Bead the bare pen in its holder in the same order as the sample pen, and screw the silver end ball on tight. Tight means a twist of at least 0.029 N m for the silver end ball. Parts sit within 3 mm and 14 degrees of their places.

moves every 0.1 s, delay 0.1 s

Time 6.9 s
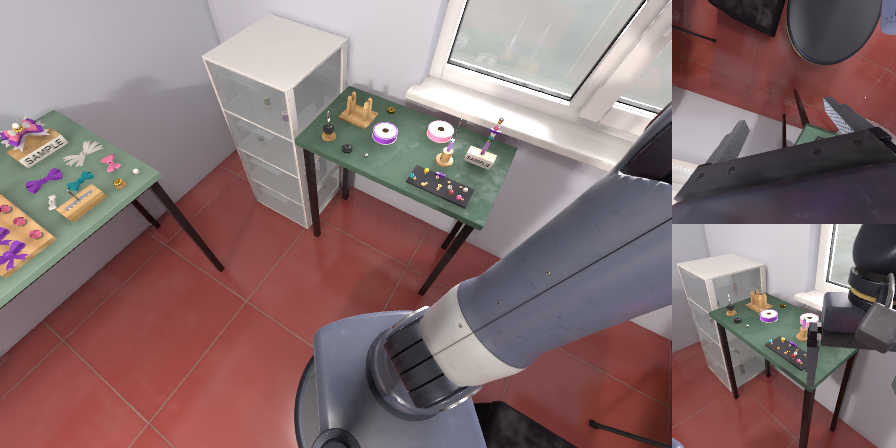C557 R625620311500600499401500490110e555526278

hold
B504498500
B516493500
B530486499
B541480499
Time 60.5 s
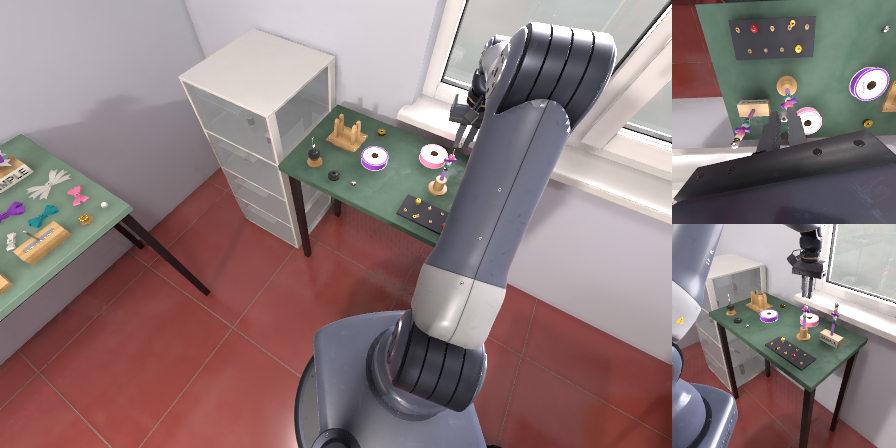C559 R583644396500600499405500530013e557552323

hold
hold
hold
hold
R500501499
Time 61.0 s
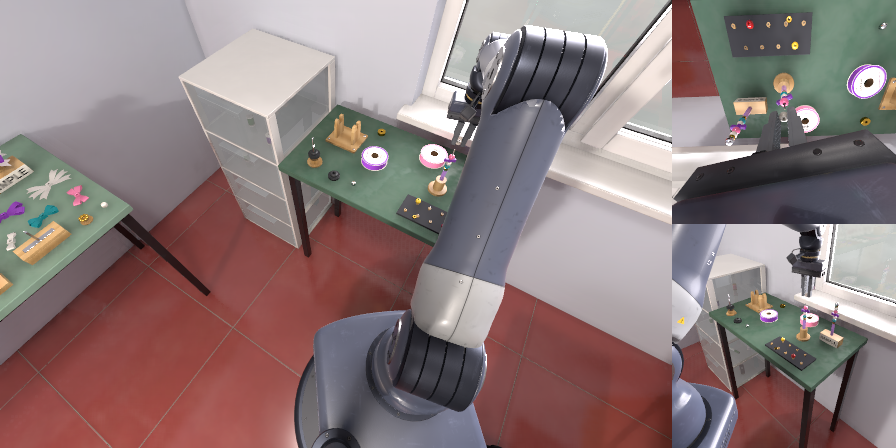C559 R583644398500600500404500530013e557552324

R500503499
R499504500
R499504500
R500504499
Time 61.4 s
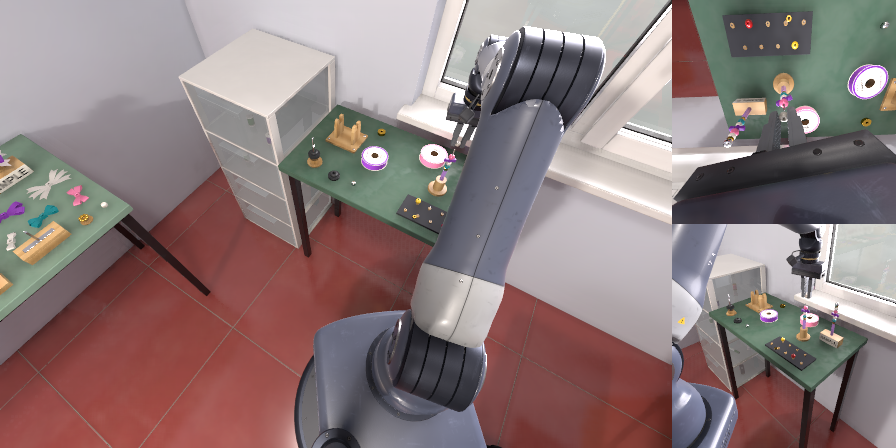C559 R583646398500600500404500530013e557553325

R500504499
R500504499
R500504499
R500504499
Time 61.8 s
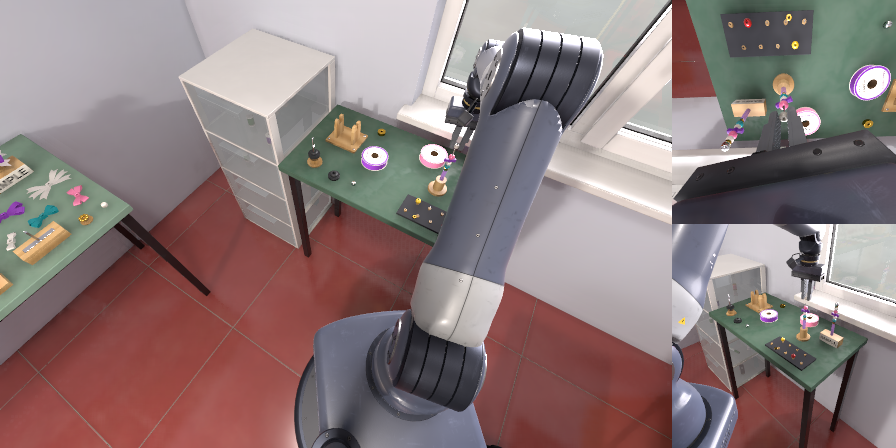C559 R583648398500600500404500530013e557554325

R500504499
R500505499
R500505499
R500504499
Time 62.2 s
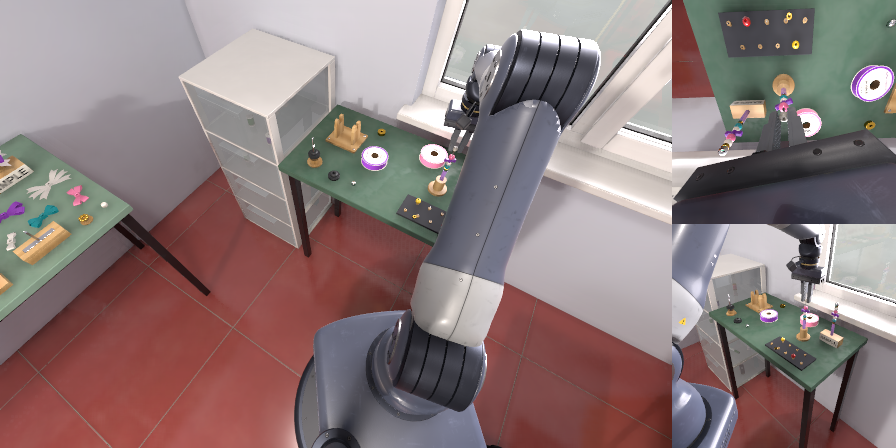C559 R583650398500600500404500530013e557555326

R500504499
R500504499
R500504499
R500504499
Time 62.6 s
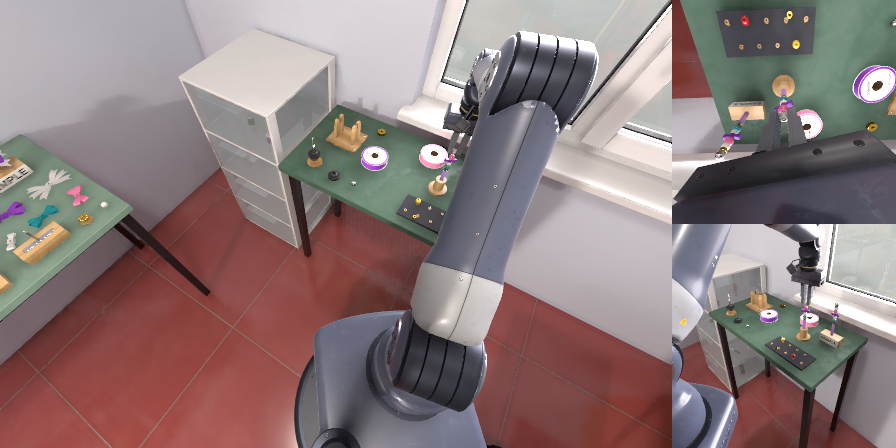C559 R583652398500600500404500530013e557555327

R500505499
R500503499500500500514
R500501499500500500508
hold
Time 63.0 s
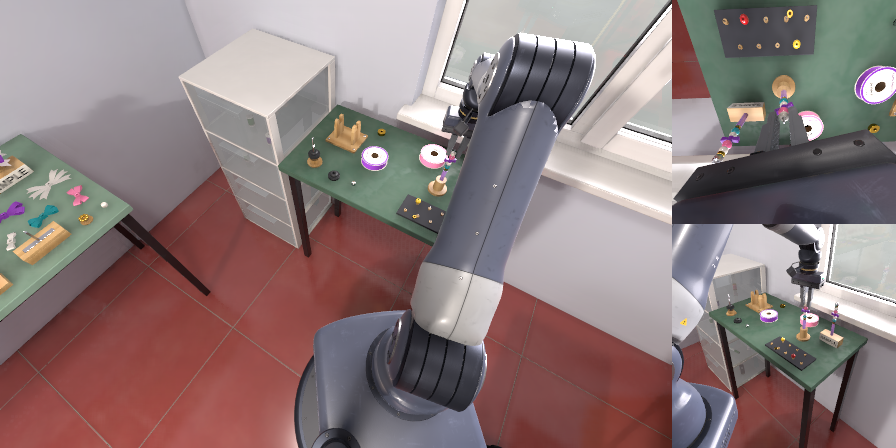C559 R583654398500600500404500530020e558556327

hold
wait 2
R496493488
R492488477500502500500
R488494473501511500500
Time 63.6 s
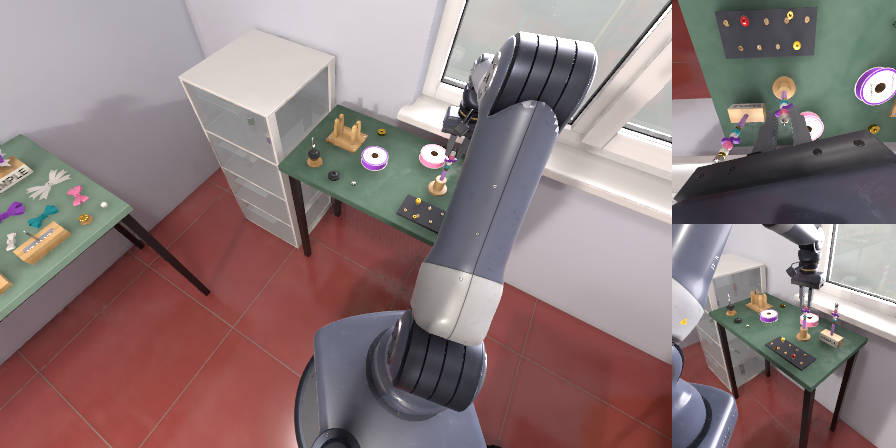C559 R581652394500600500405500530021e556552323

R484507474500520500500
R481516477499525500500
R481521480500527500500
R482523481500528500500
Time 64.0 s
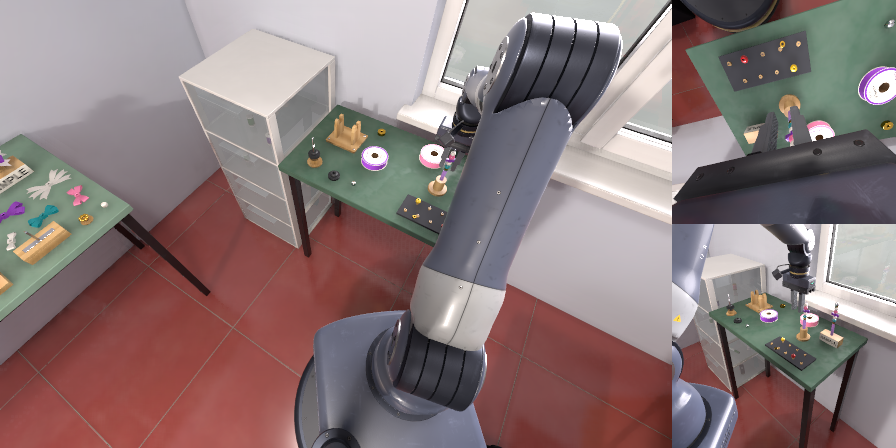C559 R574656384500600500418500558021e553547319

R481523481500528500500
R481523482500528501500
R482523482500529501500
R483525482500528500500
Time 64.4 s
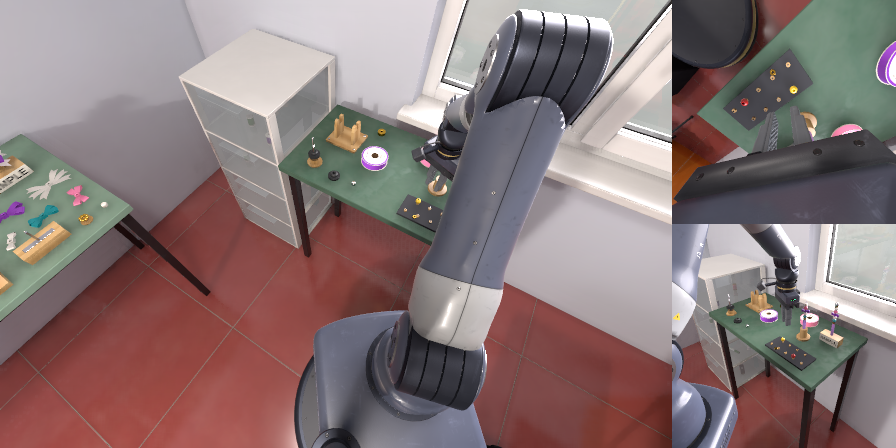C559 R566667376500600500450500587021e550547320

R484525484500525500500
R487523487500516500500
R491521490
R495517494
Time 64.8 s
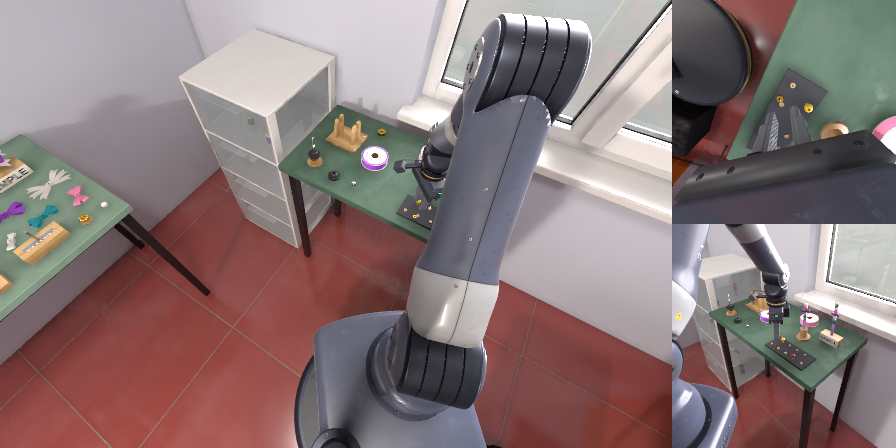C559 R560678370500600500478501598021e549550324

R498512498
R500506499
hold
hold
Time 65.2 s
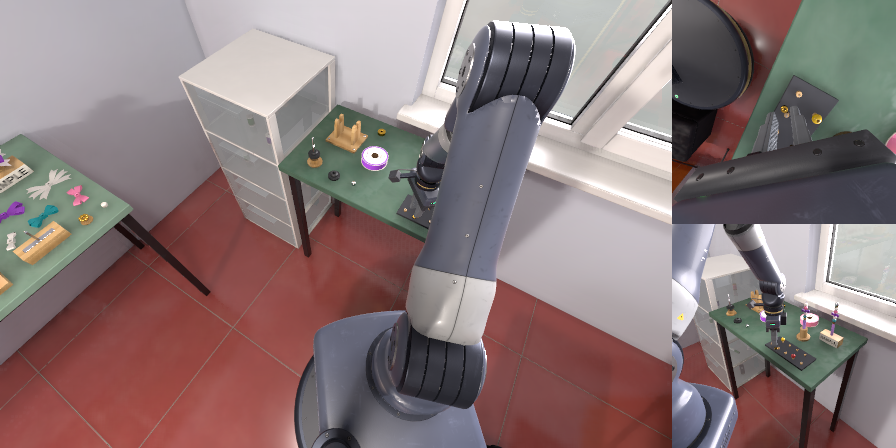C559 R559682369500600500478500598021e549552326

hold
hold
R500509499
R500518499
R500518500
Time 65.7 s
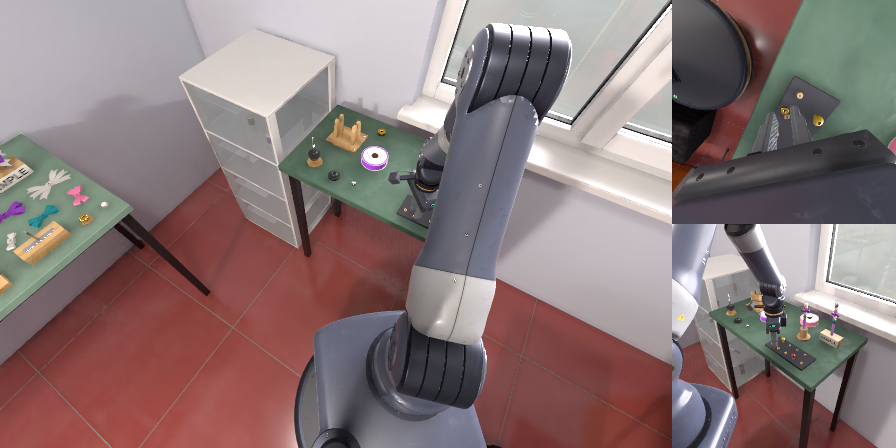C559 R559686369500600500478501598021e549554328

R500512500
hold
R500501499
R500500499500500500486
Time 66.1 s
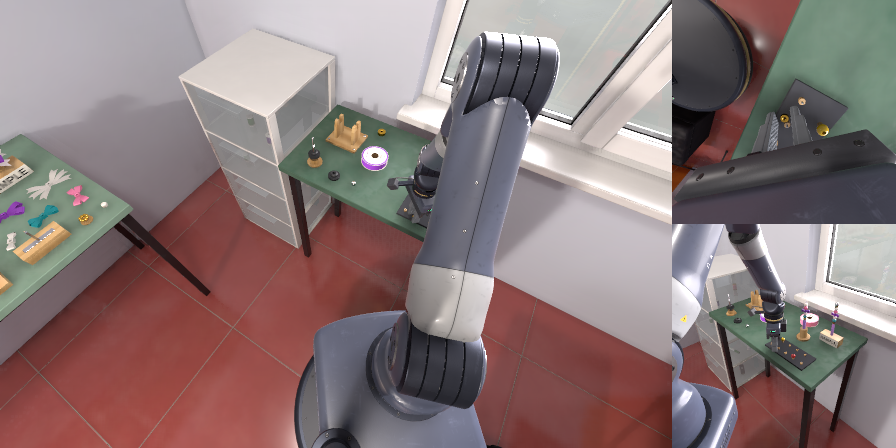C559 R559690369500600500478500598021e550556330

hold
hold
hold
hold
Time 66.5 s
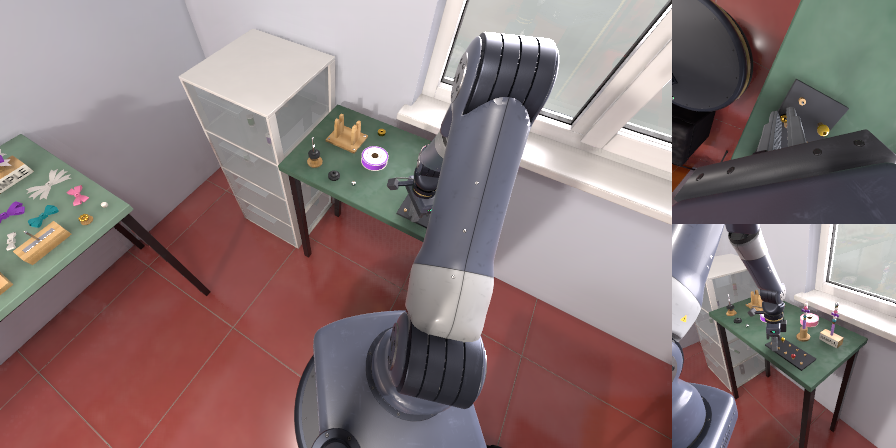C559 R559690369500600499478501598011e550557330

hold
R501485500
R502471501500498500500
R505464506500488500500
R510463511500478500500
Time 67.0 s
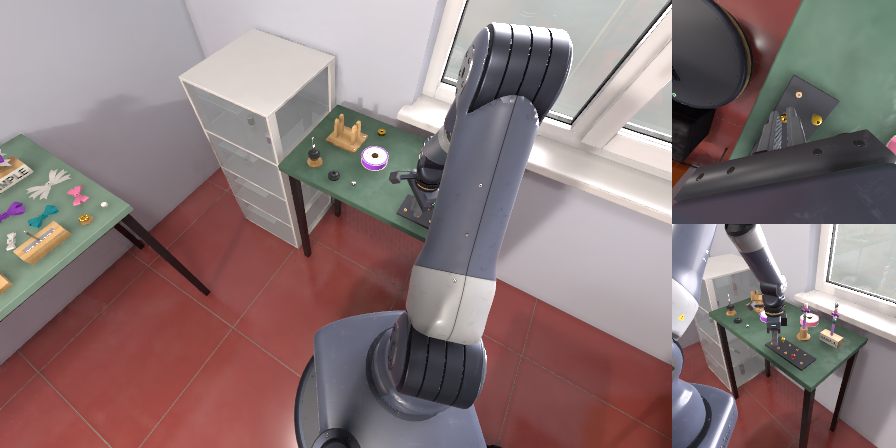C559 R560680370500600500470500595011e549551325

R515463516500473500500
R516465519500472500500
R517465520500472500500
R517465520500472500500
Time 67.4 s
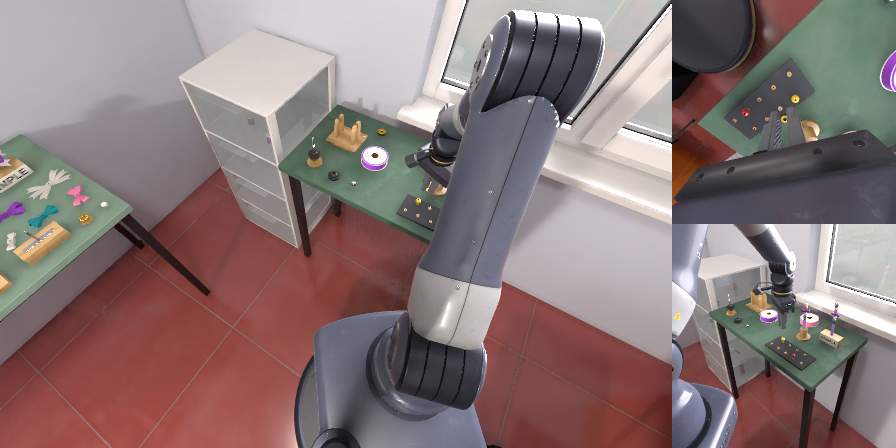C559 R567664379500600500434500575011e550547319

R517465520500471500500
R517466520500471500500
R518469521500474500500
R519474521500478500500
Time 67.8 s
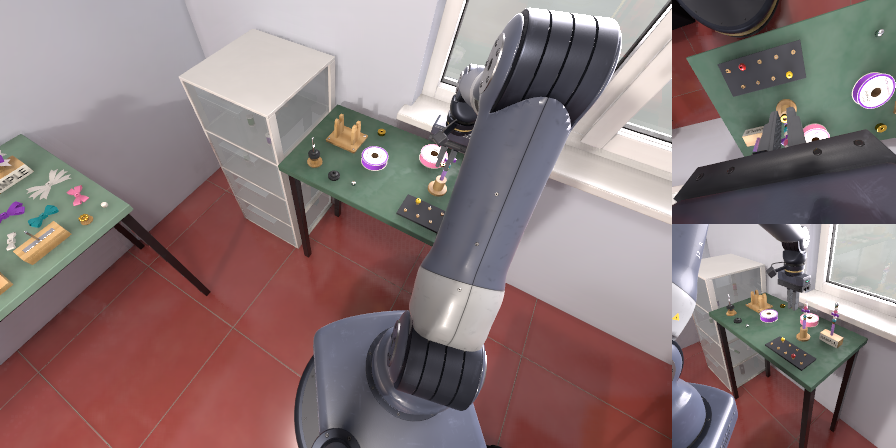C559 R573650387500600500411500545011e552546318

R518482520500487500500
R516489518
R512495514
R508498509501500499500
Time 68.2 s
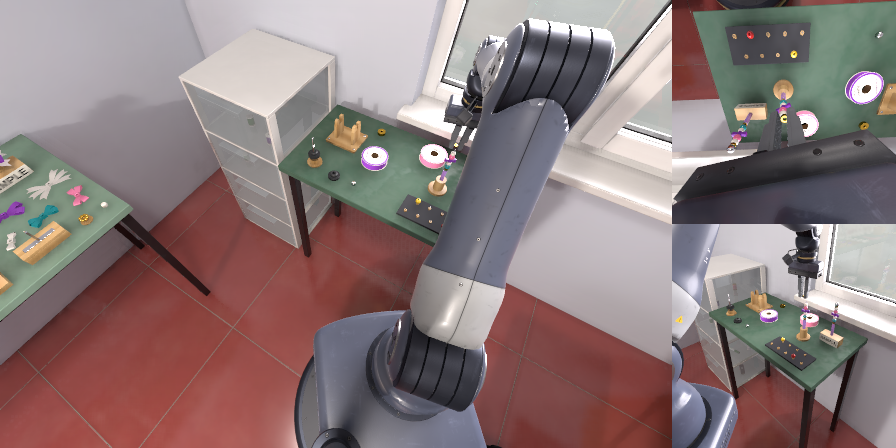C559 R581644396500600499405500530011e556551323

R504500504
hold
hold
R500499499
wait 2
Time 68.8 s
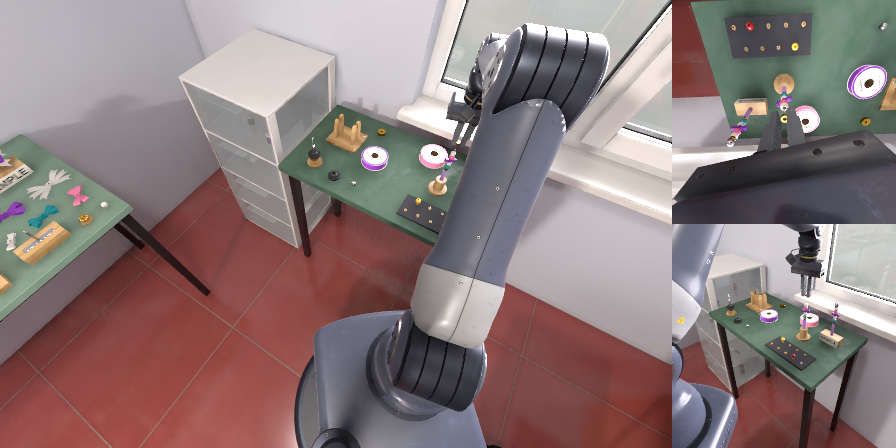C559 R582644397500600500405500530011e556552324

R500500499
R500502499
R500504499
R500505499
R500505499
R500504499
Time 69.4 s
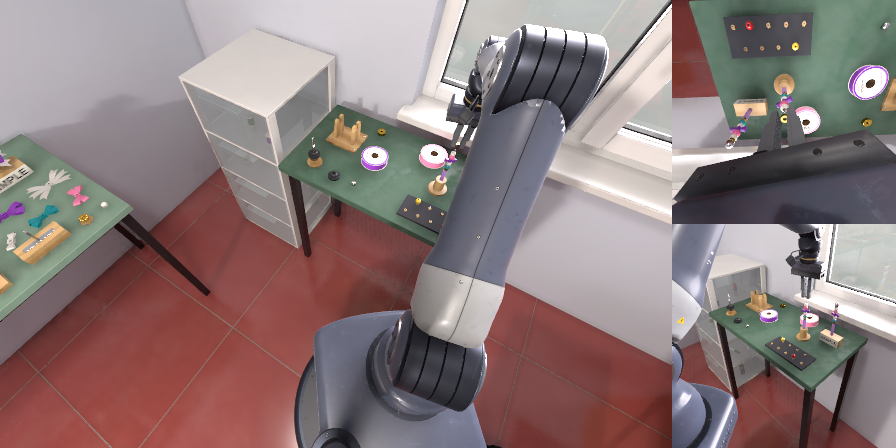C559 R582646397500600500405500530011e556552324

R500504499
R500504499
R500504499
R500504499
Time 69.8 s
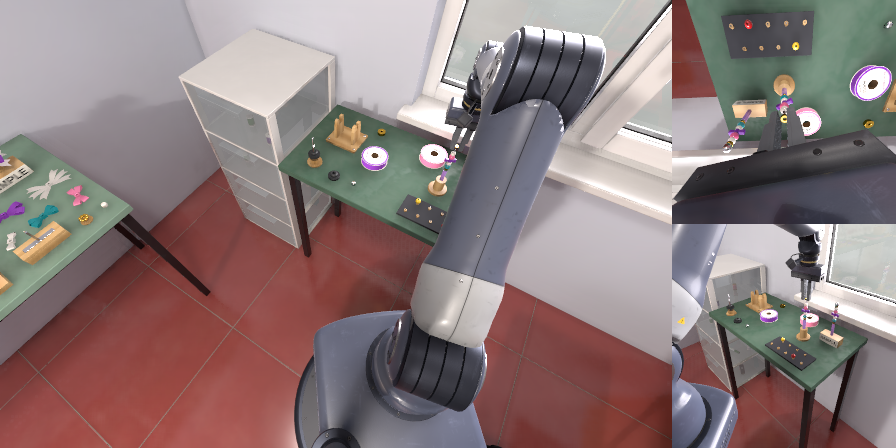C559 R582648397500600500405500530011e557553325

R500504499
R500504499
R500504499
R500504499
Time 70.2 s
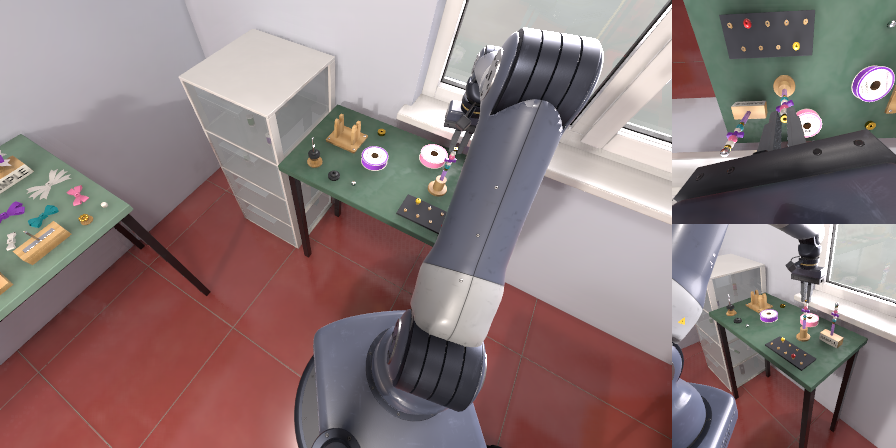C559 R582650397500600500405500530011e557554325

R500503499500500500514
R500501499500500500508
hold
hold
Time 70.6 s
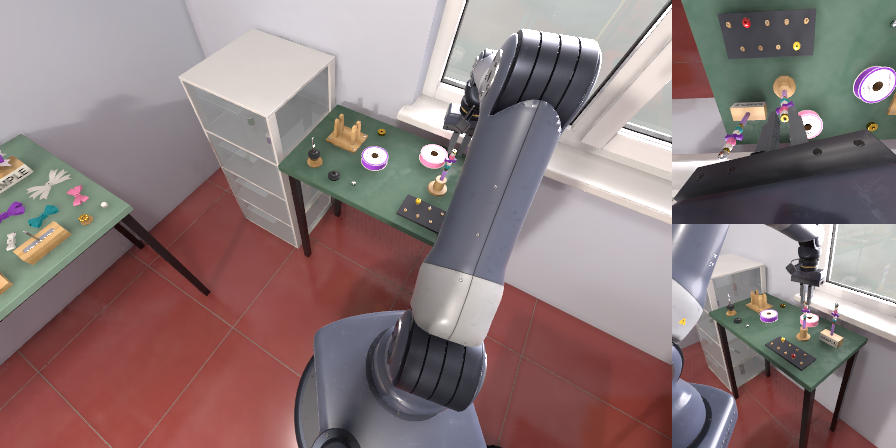C559 R582651397500600500405500530020e557554326

hold
hold
R496493488
R489488478500498500500
R474495483500490500500
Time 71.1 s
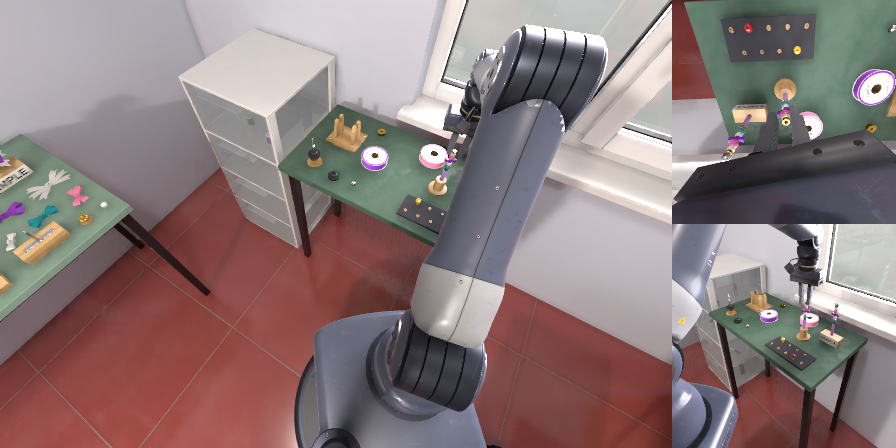C558 R580645396500600500404500529019e555546326

R460509494500480500503
R454518503500469500500
R452522507500460500500
R452523509500456500500
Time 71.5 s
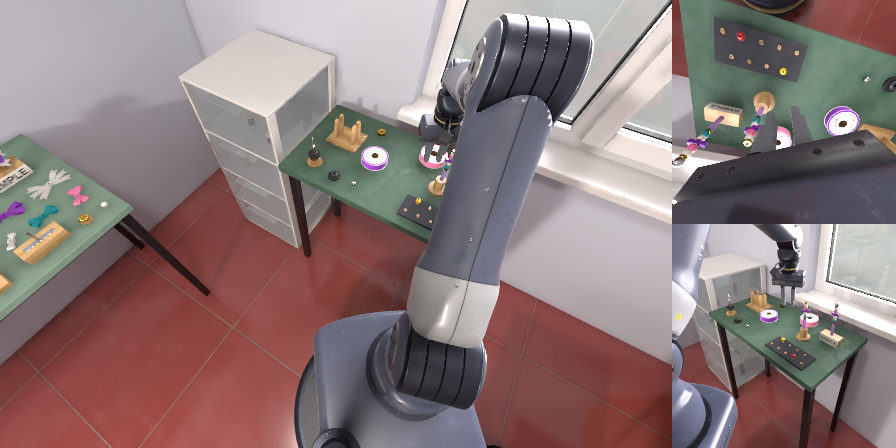C559 R561656393500600500401500484022e547550324

R452522509500455500500
R452522509500455500500
R453522509500456500500
R452523509500456501500
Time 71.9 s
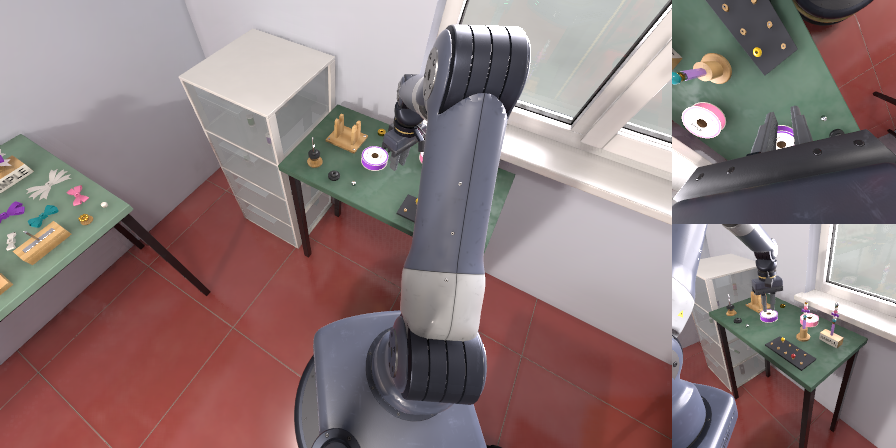C559 R543664397501600500428500431022e540553329

R453522508500458501500
R457521508501466500500
R464521507501476500500
R473520505500488501500
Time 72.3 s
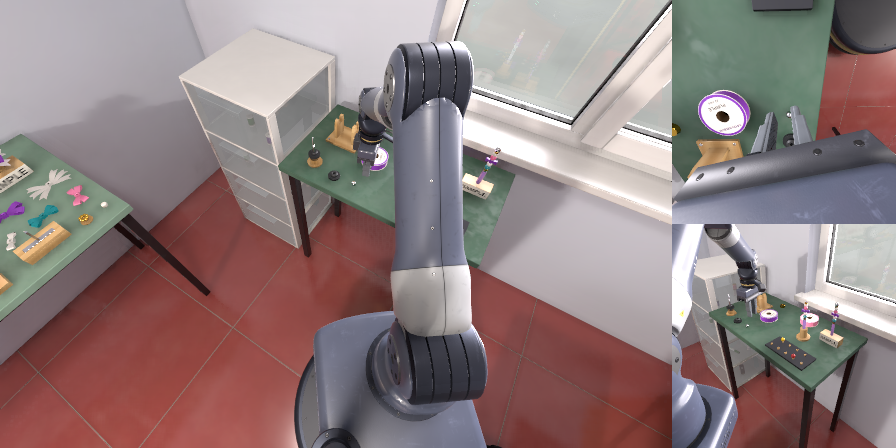C559 R521676401501600500480500402022e528563336

R481520503
R490516501
R496511500501500500500
R499506500
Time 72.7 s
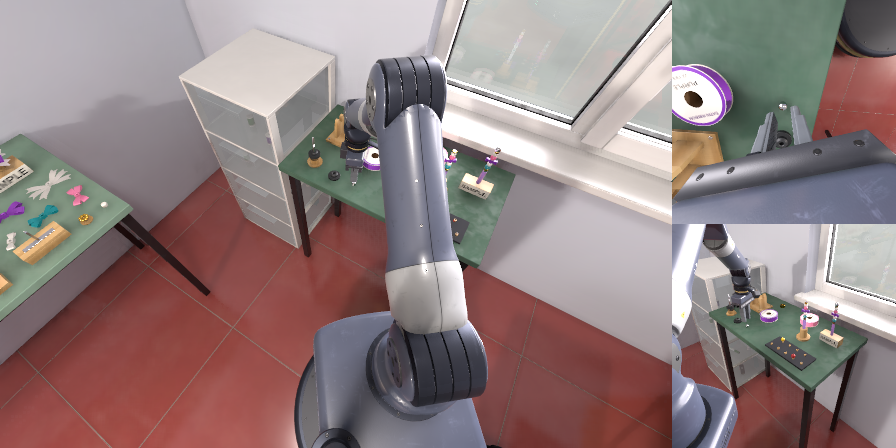C559 R516683402500600499483500401022e525567339

hold
R501499499
hold
hold
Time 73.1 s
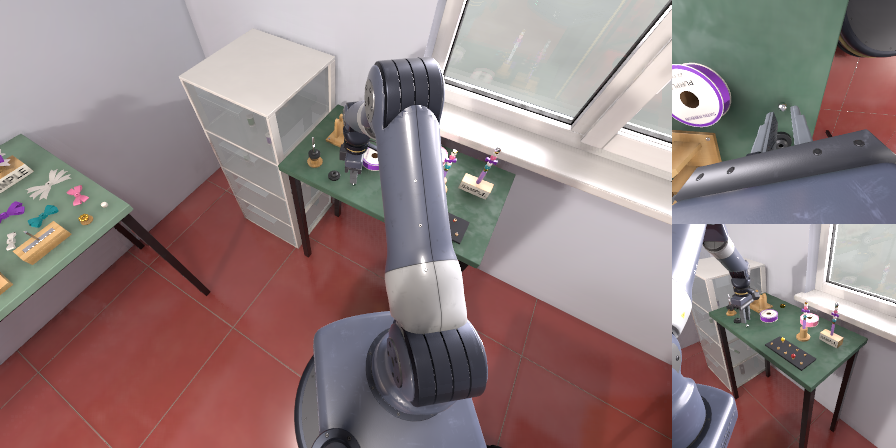C559 R516684402500600500483500401022e524568340

hold
R501509500
R502518500
R502517499
R501511499
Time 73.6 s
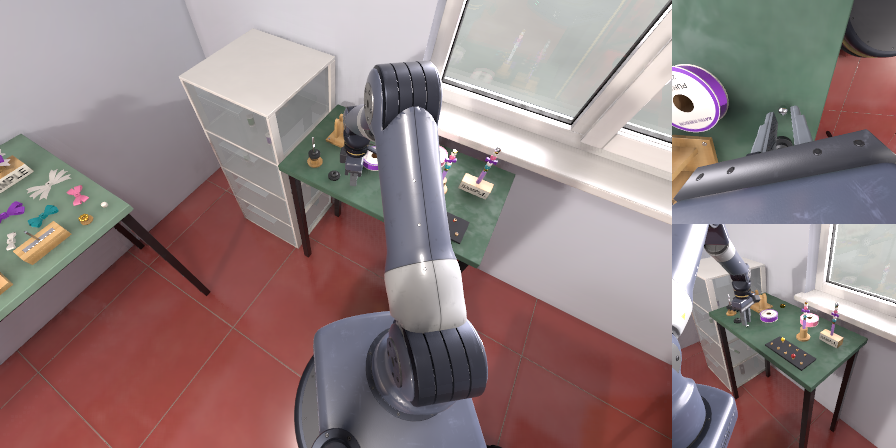C559 R516688402500600500483500401022e524571341

R500505499
hold
hold
R501500499500500500485
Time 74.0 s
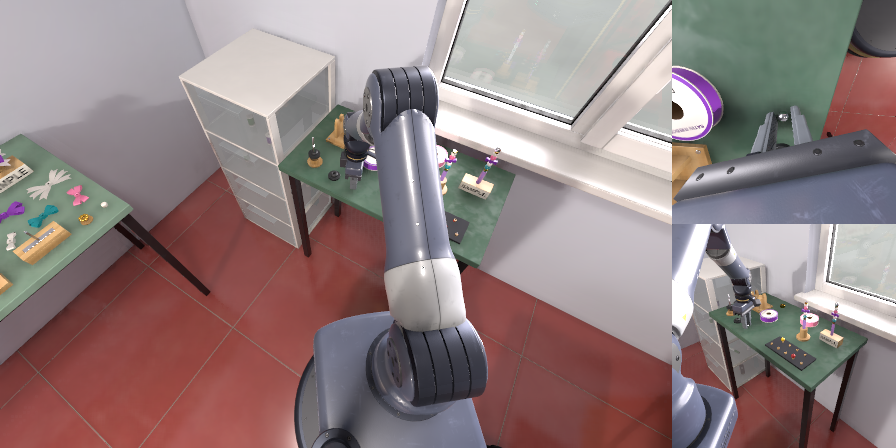C559 R516691402500600500483500401022e524573342

hold
hold
hold
hold
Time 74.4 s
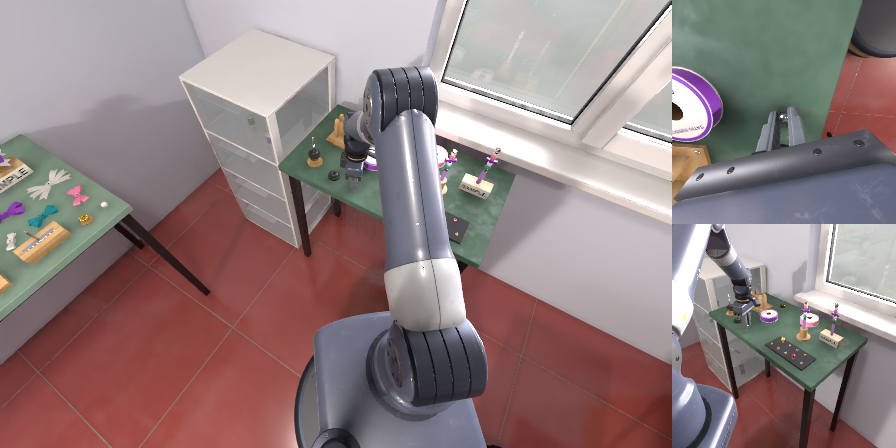C559 R516691402500600500483500401013e524573342

hold
R501484499
R504470499
R517464499
R531464498
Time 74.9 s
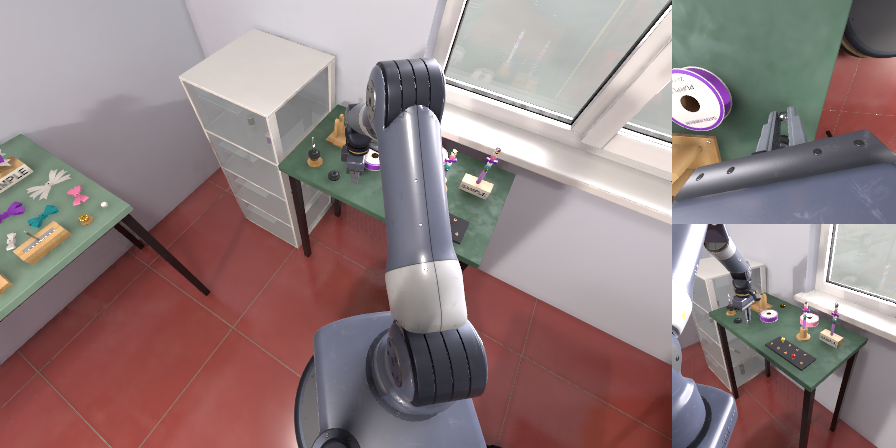C559 R519681402500600500483500401013e526566339

R541466497
R545469497
R547470496
R547470496
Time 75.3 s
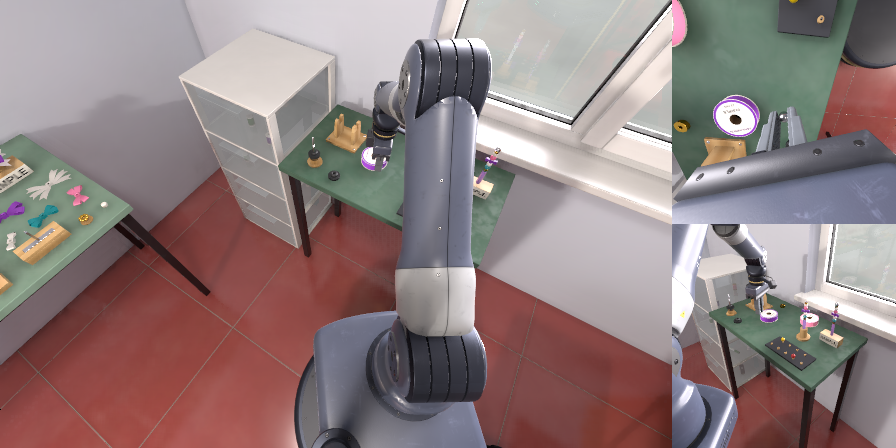C559 R536669401500600500483500401013e534560334

R546470496
R546471497
R547470497
R546471496
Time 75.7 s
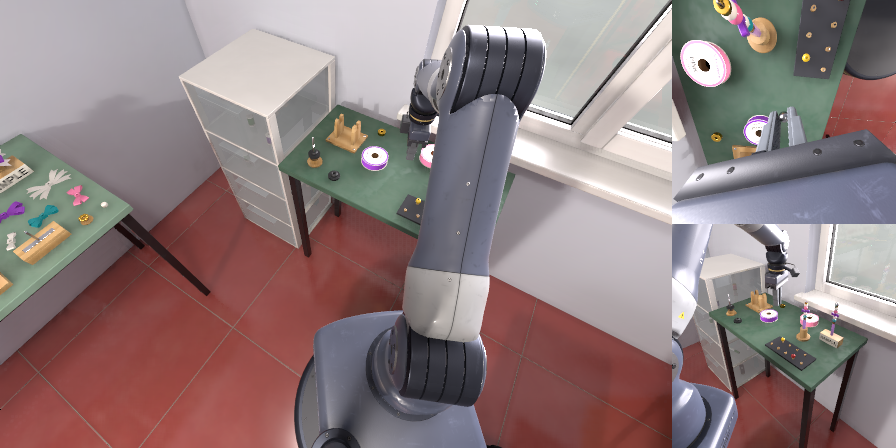C559 R556656400500600500483500401013e544554329

R543474496
R540479497
R535486497
R529492497
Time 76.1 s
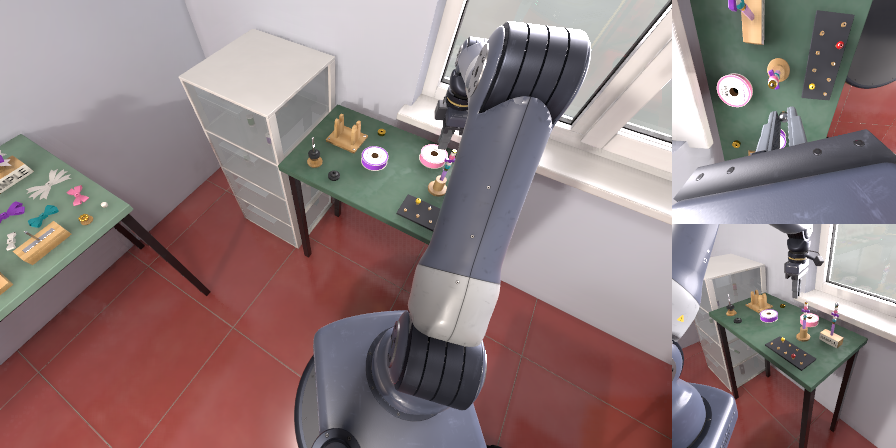C559 R575645398500600500483500401013e552552325

R521496498
R513498499
R507500499
R502500499
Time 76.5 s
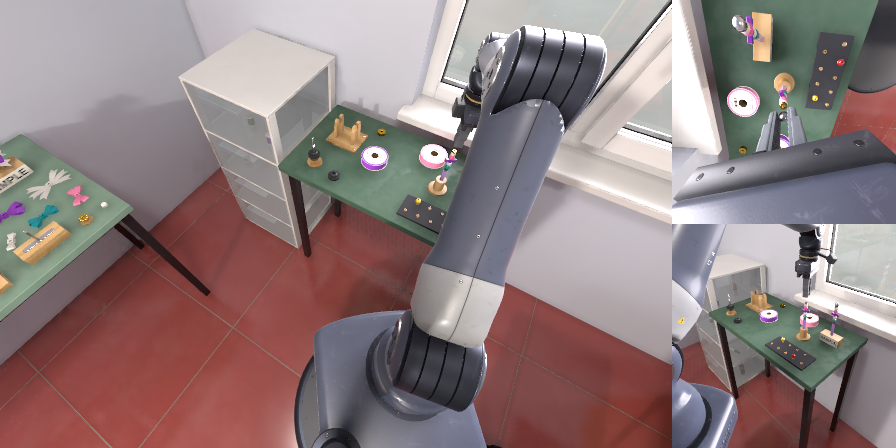C559 R583644398500600500483500401013e557553324

hold
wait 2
R500500499
R500503499
R500505499
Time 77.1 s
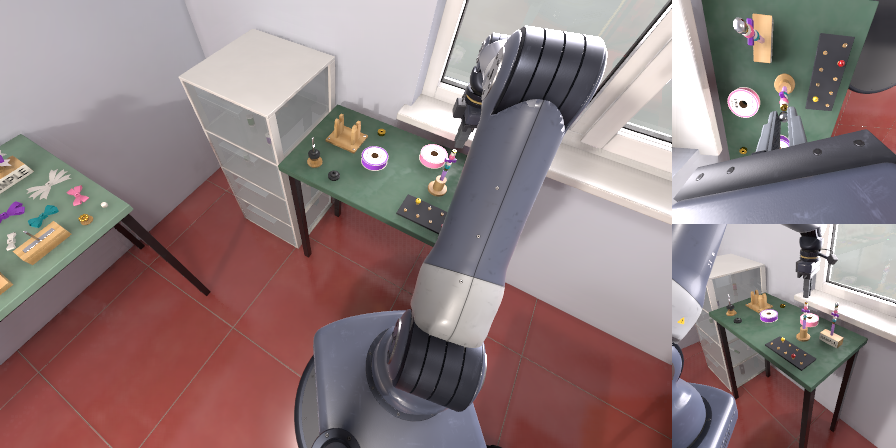C559 R583645398500600500483500401013e557553325

R500505499
R500504499
R500505499
R500505499
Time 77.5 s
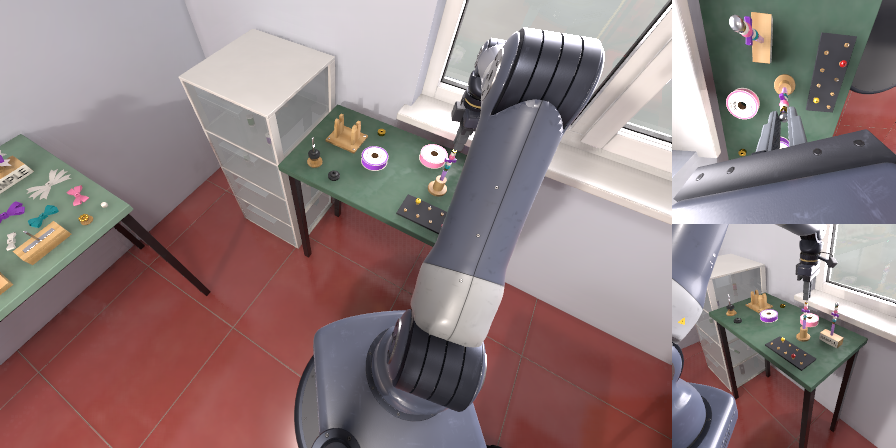C559 R583647398500600500483500401013e557554325

R500505499
R500505499
R500505500
R500503500
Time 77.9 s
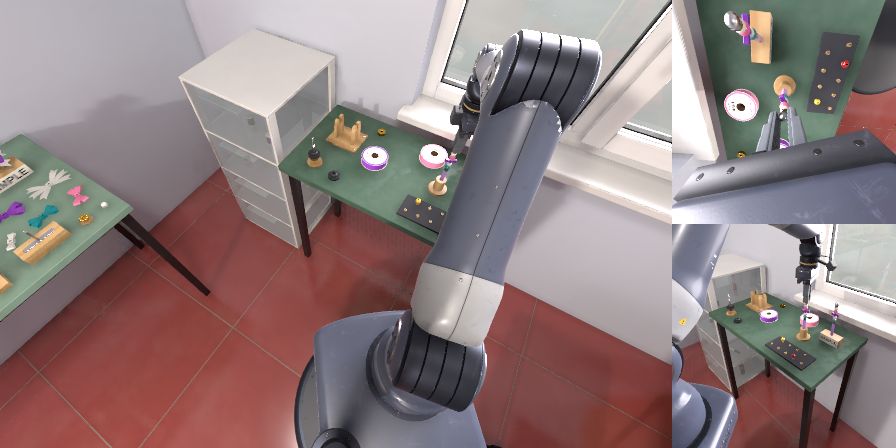C559 R583649398500600500483500401013e557554326

R500499499
hold
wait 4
R499499499500523500500
R499499499500546500500
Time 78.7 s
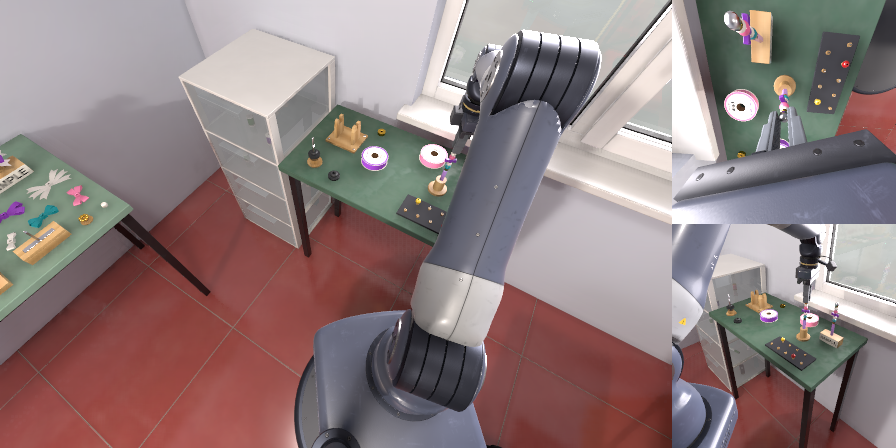C559 R583649398500600500469500405013e557554326

R500499499500553500500
R500499499500554501500
R500499499500555501500
R500499499500554500500
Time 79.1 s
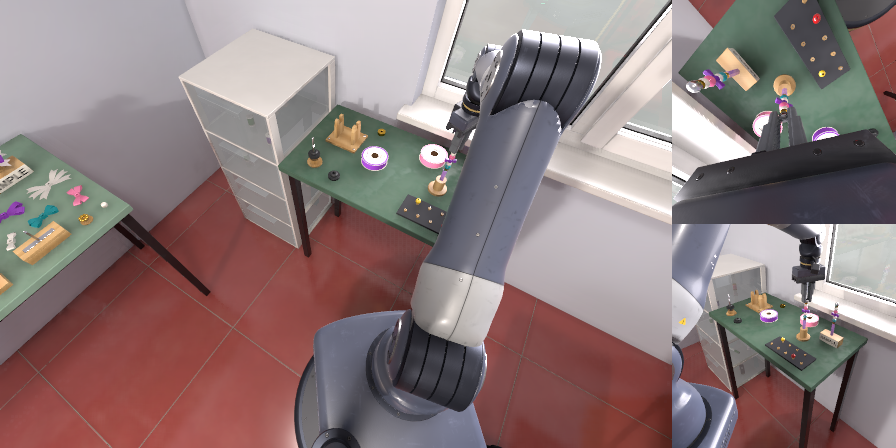C559 R583649398500600500409500458013e557554326

R499499499500554500500
R499499500500554500500
R500499500500554500500
R500500499501554501500
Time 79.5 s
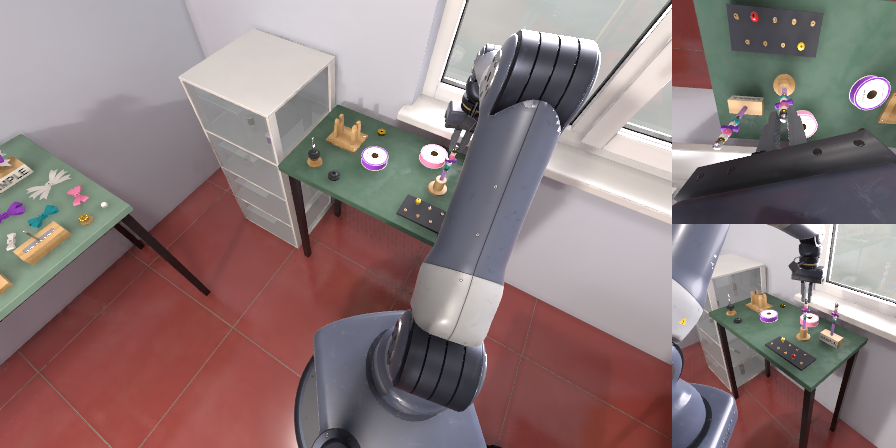C559 R583649398500600499408501539013e557554326

R500500499501554501500
R499499499500555501500
R499499499500555501500
R500499499500553500500
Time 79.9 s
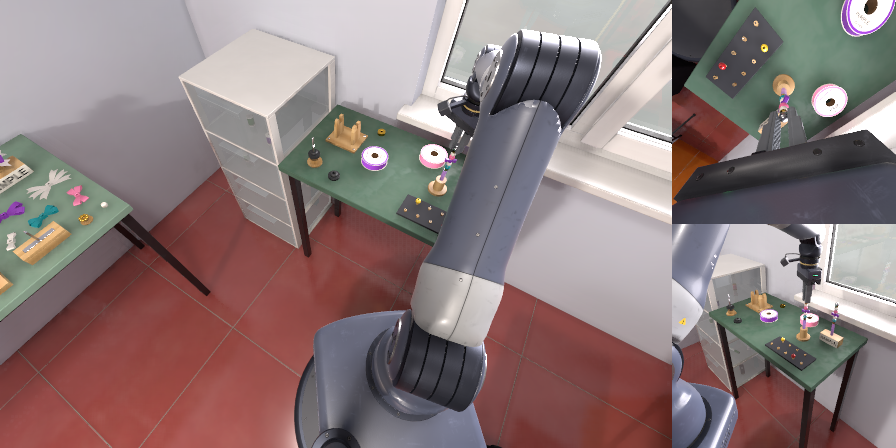C559 R583649398500600500457500590013e557554326

R500499499500553500500
R500499499500555500500
R500499499500554500500
R500499499500554500500
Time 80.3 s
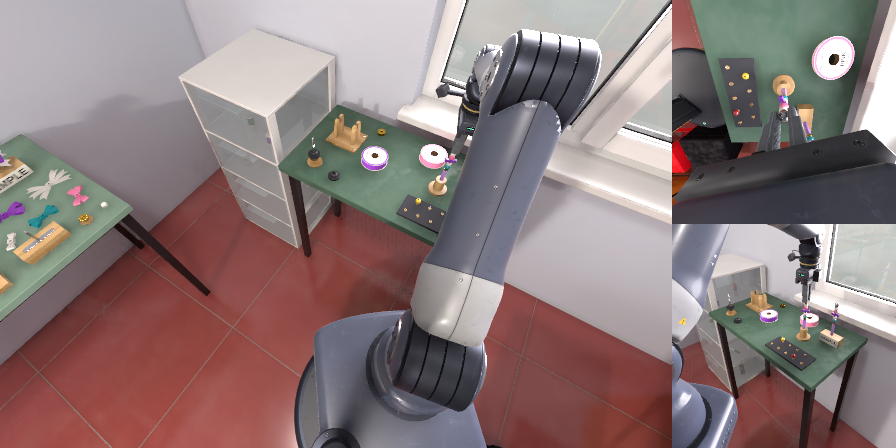C559 R583649398500600500546500589013e557554326

R500499499500554500500
R500499500500554500500
R500499500501555500500
R500499499501551500500
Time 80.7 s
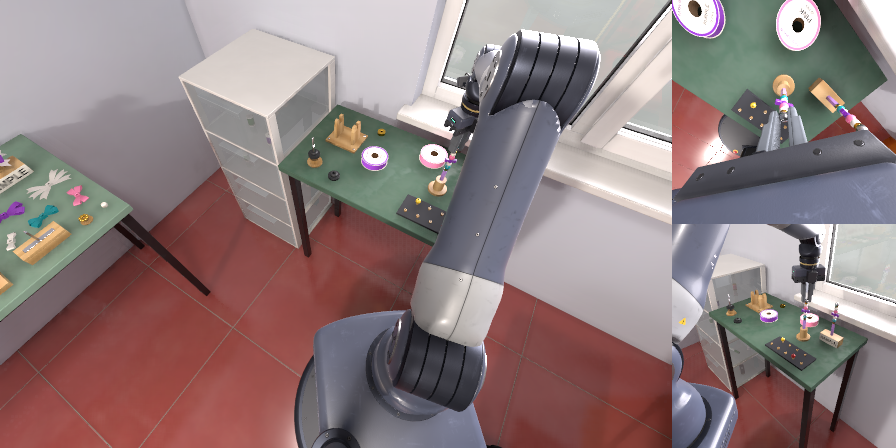C559 R583649398500600500597500525013e557554326

R500499499500531500500
R500499499500511500500
hold
hold
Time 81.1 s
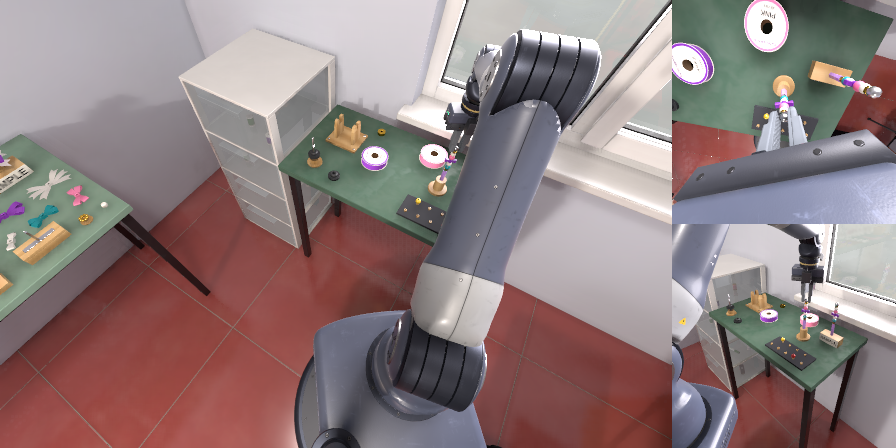C559 R583649398500600500600500497013e557554326

R500500499500500500514
R500500499500500500509
hold
hold
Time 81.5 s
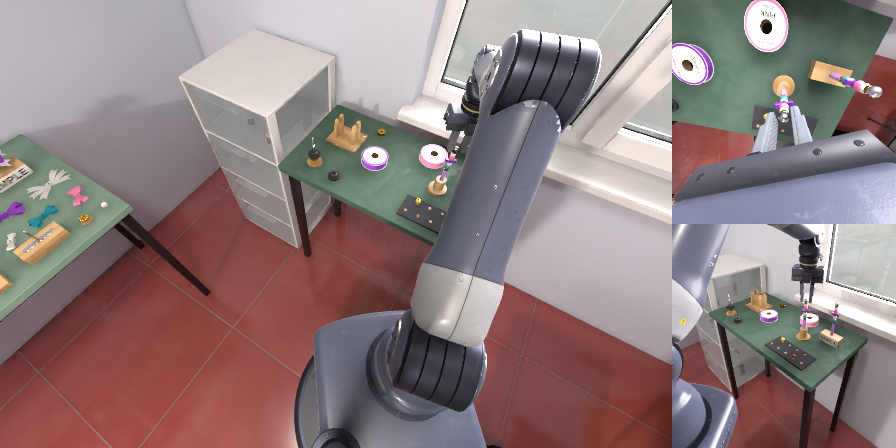C559 R583650398500600500600500497022e557554326

R500499499500496500500
R500499499500476500500
R500499499500454500500
R500499499500445500500
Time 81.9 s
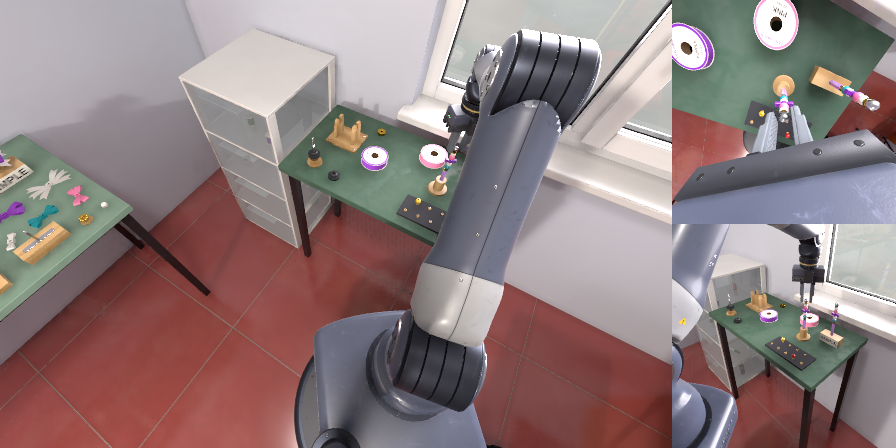C559 R583650398500600500595500532022e557554326

R500499500500443500500
R500499500500442500500
R500499499500443500500
R500499499500443500500
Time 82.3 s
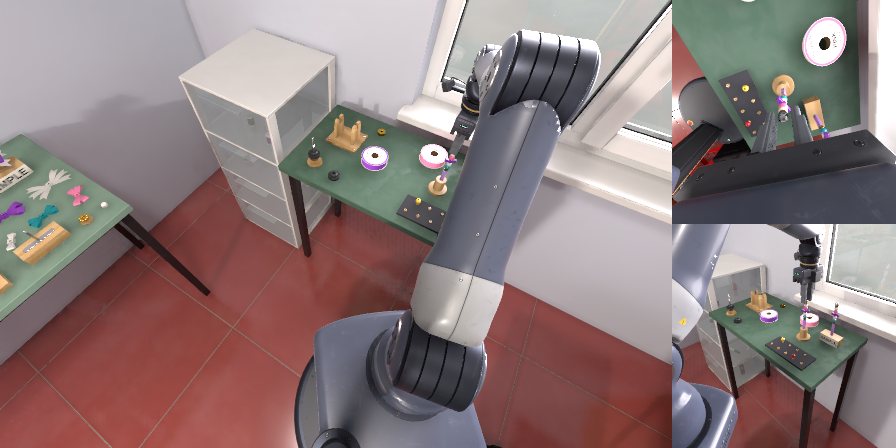C559 R583649398500600500536500593022e557554326

R500499499500443500500
R500500499500443500500
R499500499501444500500
R499499499501444500500
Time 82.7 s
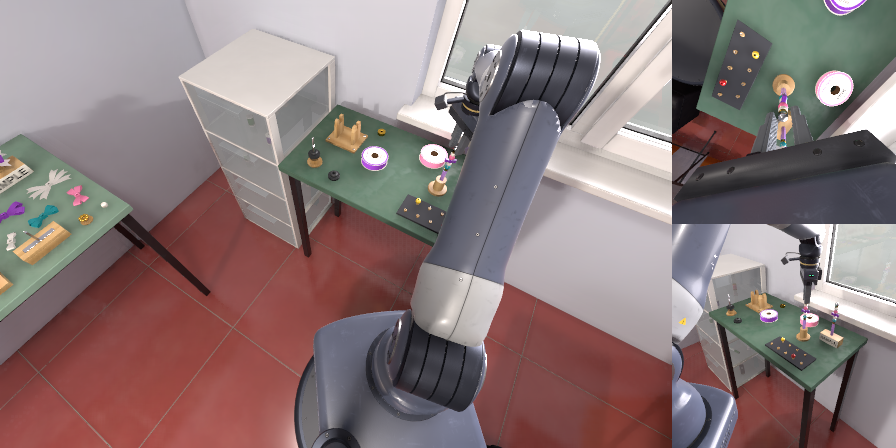C559 R583650398500600500462500592022e557554326

R500499499500443499500
R501499499500443499500
R500499499500443500500
R500499499500443500500
